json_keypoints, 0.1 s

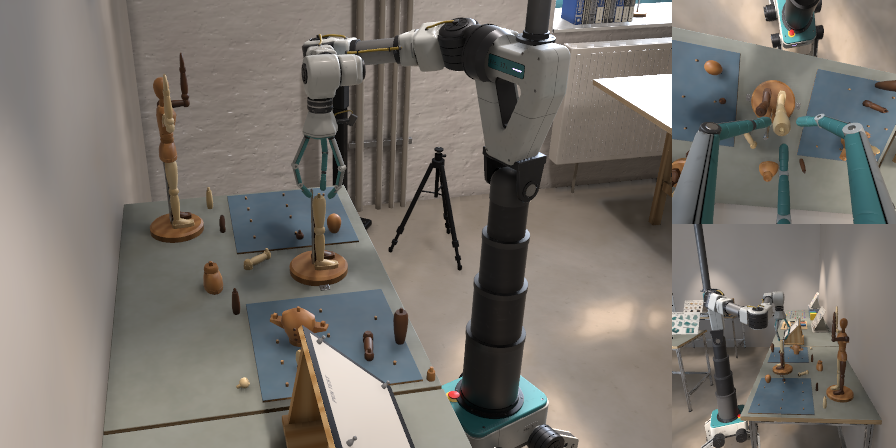R 441 -194 233, 3 4 -100, 64 77 5, 45, tips 0 -29 199, 25 14 199, -25 14 199. Base. Camera 1297 1287 1050, -46 -76 -47, -85 52 0
{"arm": {"points": [438.1, -198.8, 352.8, 420.7, -219.0, 231.4, 462.2, -169.4, 234.5], "thumb": [0.0, -28.8, 199.3], "index": [24.8, 14.0, 199.1], "middle": [-25.3, 14.3, 199.3]}, "base": [0.0, 0.0, 0.000]}

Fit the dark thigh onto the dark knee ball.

{"arm": {"points": [432.8, -164.6, 365.7, 414.9, -185.9, 244.5, 455.8, -135.4, 247.0], "thumb": [0.0, -28.0, 199.0], "index": [25.0, 14.0, 199.0], "middle": [-24.7, 14.5, 199.2]}, "base": [0.0, -0.2, 0.000]}
